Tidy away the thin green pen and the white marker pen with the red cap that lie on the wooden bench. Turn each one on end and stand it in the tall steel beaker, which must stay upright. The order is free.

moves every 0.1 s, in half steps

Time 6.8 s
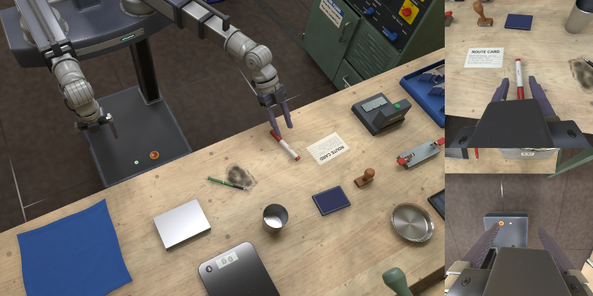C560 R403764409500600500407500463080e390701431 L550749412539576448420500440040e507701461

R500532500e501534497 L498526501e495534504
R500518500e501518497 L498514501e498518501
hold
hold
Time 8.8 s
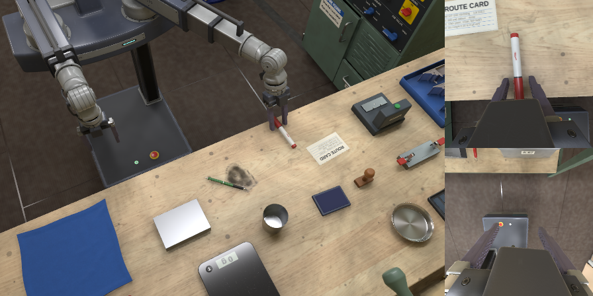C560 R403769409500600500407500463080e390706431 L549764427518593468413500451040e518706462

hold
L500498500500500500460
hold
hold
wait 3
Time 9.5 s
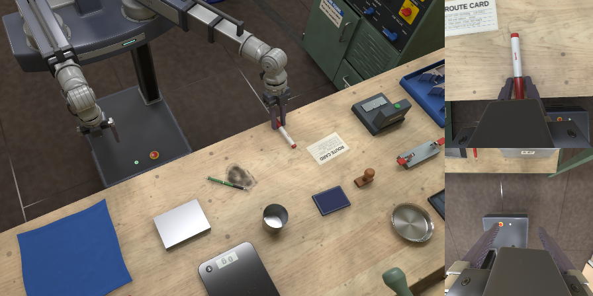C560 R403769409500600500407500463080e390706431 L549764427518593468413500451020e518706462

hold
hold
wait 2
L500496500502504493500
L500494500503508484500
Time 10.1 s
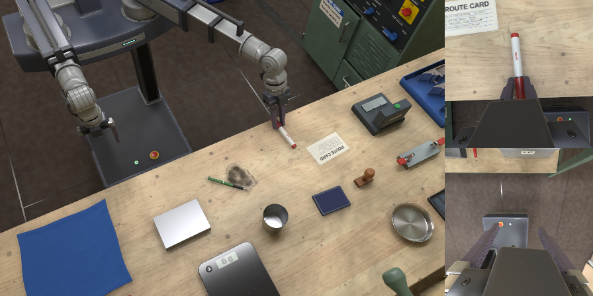C560 R403769409500600500407500463080e390706431 L549764427519593468413501452019e518706462

L498488501506512475500
L498484501506516468500
L499480498507518466500
L502476495509518465500
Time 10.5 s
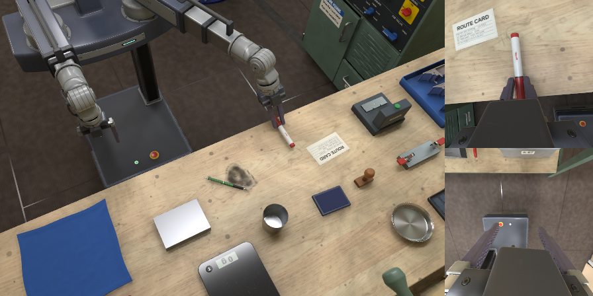C560 R403769409500600500407500463080e390706431 L549762427534589469410521461019e509706462

L507474489509518465500
L510472481509520465500
L516472473511520466500
L519472463514520467500
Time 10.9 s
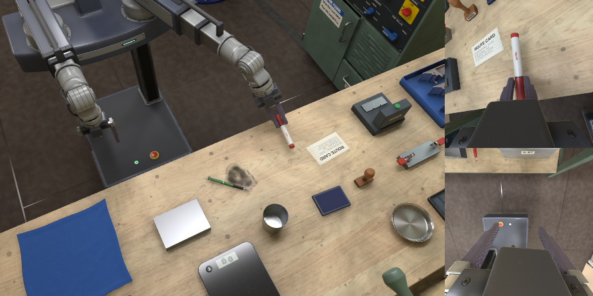C560 R403769409500600500407500463080e390706431 L551757424550581470414544476019e502706460

L520472455514520469500
L518472451517520470500
L515476448522518473500
L511478443525516474500
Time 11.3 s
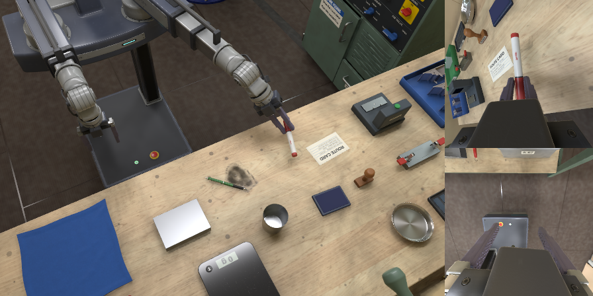C560 R403769409500600500407500463080e390706431 L555752414562573472422563494019e500706450

L508480440527514475500
L506480440530512477500
L503480444530512478500
L502480446530510478500
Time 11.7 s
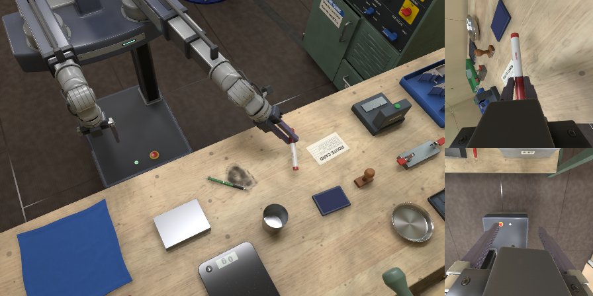C560 R403769409500600500407500463080e390706431 L557748402571568480434574515019e498706435

L502478446531510480500
L502476446533510480500
L500474447533510480500
L498472448536510481500
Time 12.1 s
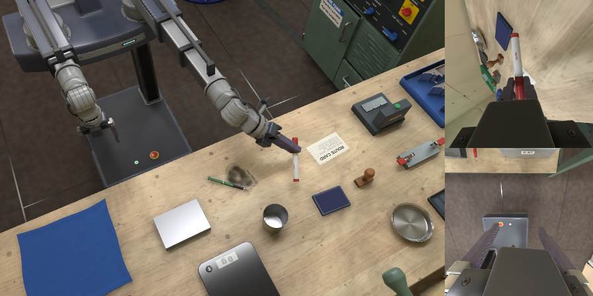C560 R403769409500600500407500463080e390706431 L557744391579561490446576537019e495706419

L498472448534508483500
L497472446534508483500
L494472447534506483500
L492468448536506483500
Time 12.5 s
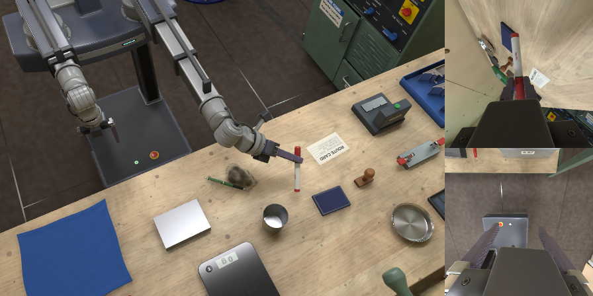C560 R403769409500600500407500463080e390706431 L557740381584554498456571555019e492706403

L491466446536506483500
L491464446534506483500
L489462446534504483500
L485458448536504483500
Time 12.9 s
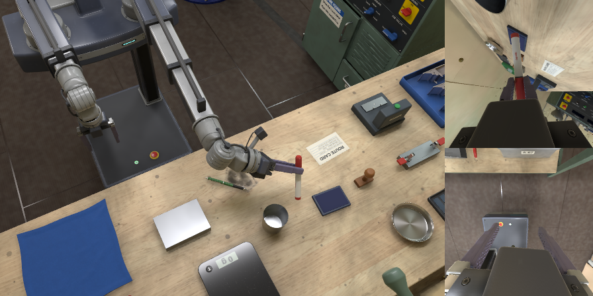C560 R403769409500600500407500463080e390706431 L555732369590542508467557575019e488706387

L484456449536504483500
L479454448536504483500
L474456446537504485500
L469460443538504486500
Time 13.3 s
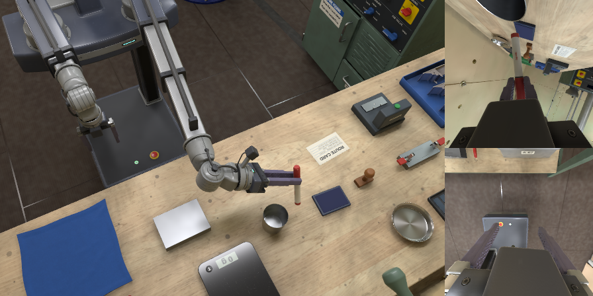C560 R403769409500600500407500463080e390706431 L551724358595529515475539589019e483706373

L461466444537504491500
L454472444538502493500
L451480447537502497500
L451488452532502501500
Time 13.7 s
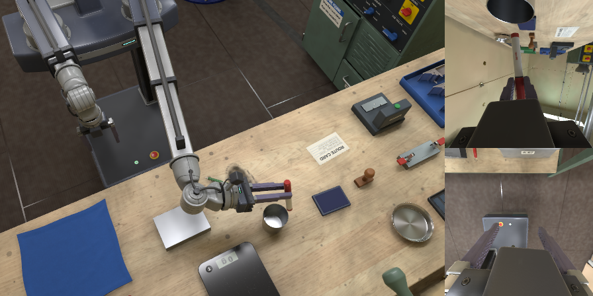C560 R403769409500600500407500463080e390706431 L542719346596520519478515596019e475706359

L457494462527502503500
L466496472520502503500
L482498485511502502500
hold
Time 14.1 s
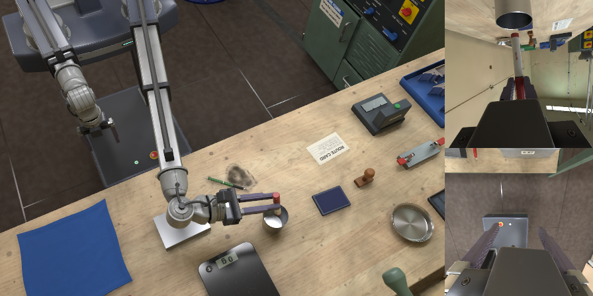C560 R403769409500600500407500463080e390706431 L535718340596519521479501598019e469706352

L498498501
hold
hold
L503512503498500507500
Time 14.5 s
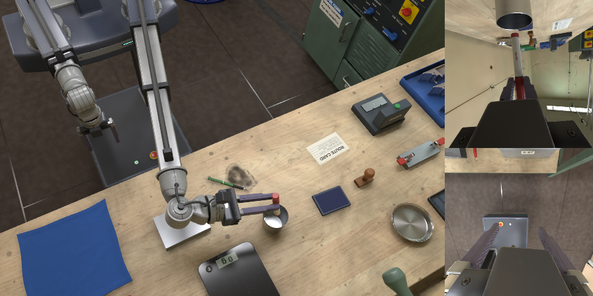C560 R403769409500600500407500463080e390706431 L535718340596519520479500598019e469706352

L508528505497500514500
L511540507496500518500
L512546504495500523500
L512548504495500523500
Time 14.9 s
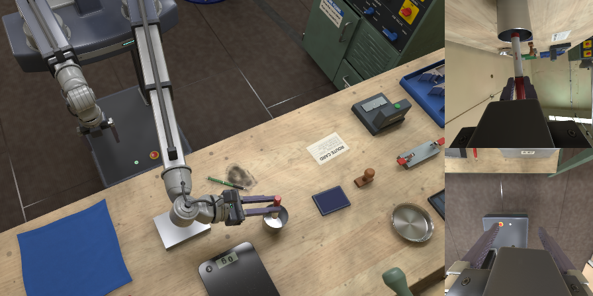C560 R403769409500600500407500463080e390706431 L537726341593531520479500598019e472706353

L514548503494500524500
L512548504494500524500
L512546504495500523500
L512540504497500522500
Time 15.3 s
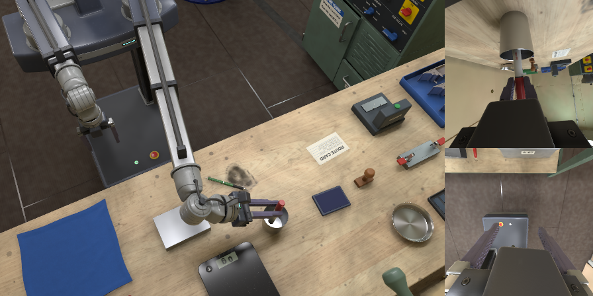C560 R403769409500600500407500463080e390706431 L539735341587547518479500598019e478706354

L512534504496500518500
L508524504497500514500
L505516502497500510500
L503508501
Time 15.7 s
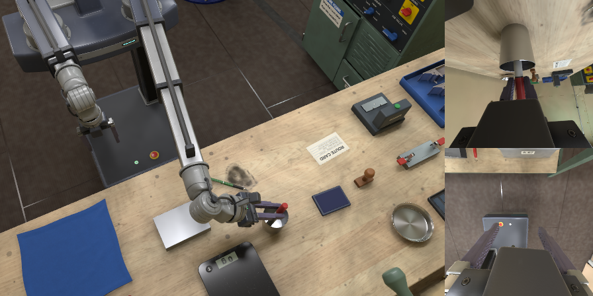C560 R403769409500600500407500463080e390706431 L541741342581556517479500598019e483706355

L501502502499500503500
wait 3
L500498500500500500514
L500498500500500500511
hold
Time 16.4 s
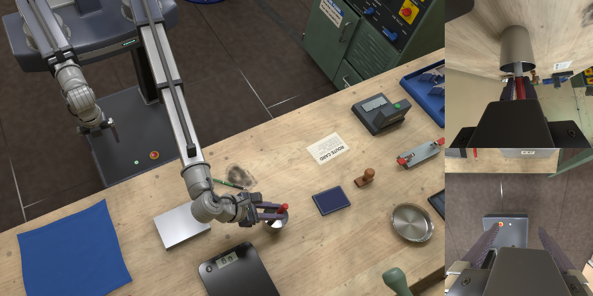C560 R403769409500600500407500463080e390706431 L541742342580557517479500598019e483706355

hold
hold
hold
hold
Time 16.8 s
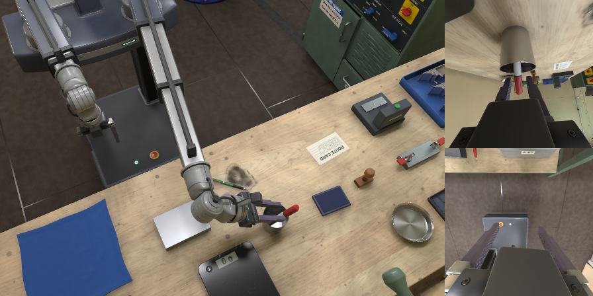C560 R403769409500600500407500463080e390706431 L541742342580557517479500598030e483706355

hold
hold
hold
L496490501501508496500
L490486502502518493500
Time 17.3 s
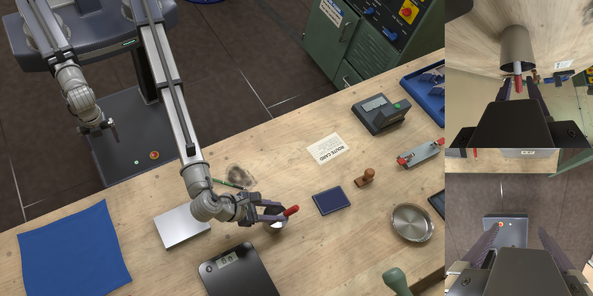C560 R403769409500600500407500463080e390706431 L541741342582555514483500598030e483706356

L478484504502528493500
L467488510501536496503
L445500530501536502500
L425514552501530508500
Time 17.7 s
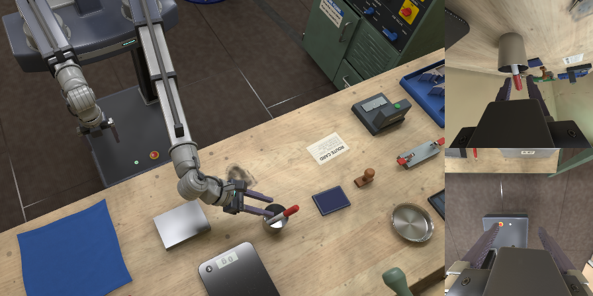C560 R403769409500600500407500463080e390706431 L533740345584555496505499600033e475706369

L412524568501524515500
L410530575502520518500
R500498500 L413534578503518520500
L413536578504518522500
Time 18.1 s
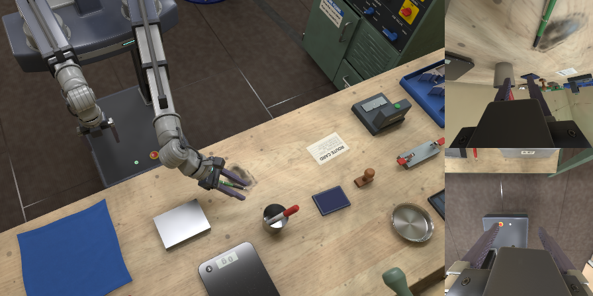C560 R403769409500600500407500463080e390706430 L515747360575565485520499598033e463706391

L417534577506516521500
L425530569505514519500
L441524555504510516500
L455518542502508512500
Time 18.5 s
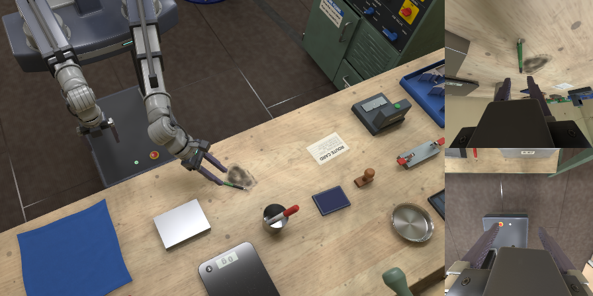C560 R403769409500600500407500463080e390706430 L501752373565574481528500596033e455706408

L475510524501504508500
L491504510501502504500
hold
hold
